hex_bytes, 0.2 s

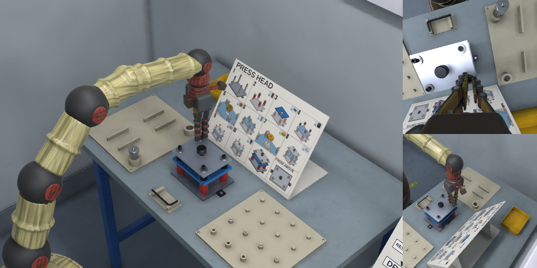R -22 1341 1567, 0 100 0, -47 0 88, 10. Base. Camera 1470, -1 65 76, 100 1 0

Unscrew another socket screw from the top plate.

8017FB7FC80C8057EDD73800800800
